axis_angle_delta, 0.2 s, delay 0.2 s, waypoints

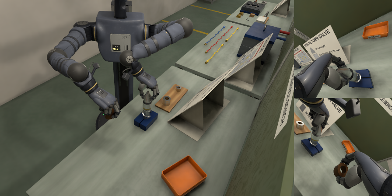R 665 -23 204, 0 0 -100, 34 94 0, 34, tips 15 21 124, 24 71 125, 6 69 125, -10 43 56, -22 42 51. L 531 153 179, 0 0 -100, -24 -97 0, 28, tips 15 -23 124, 23 -67 126, 7 -66 125, -10 -43 56, -22 -41 51. Base. Camera 1279 80 838, -75 7 -66, 5 100 5

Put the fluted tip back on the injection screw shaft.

right position: -0.1 0.0 0.1; rotation: -0.16 0.78 -0.60 0.4; gripper: 2.0; thumb: 0.2 3.0 -0.9; index: -0.3 -1.6 -0.4; middle: 0.0 -1.3 -0.4; ring: 0.0 0.0 0.0; little: 0.1 -0.1 0.1
left position: 0.0 -0.1 0.1; rotation: -0.95 -0.09 -0.29 0.5; gripper: 1.8; thumb: 0.0 -0.2 0.0; index: 0.0 0.0 0.0; middle: 0.0 0.0 0.0; ring: 0.0 0.1 0.5; little: 0.1 0.1 0.4
base: 0.1 0.0 0.0
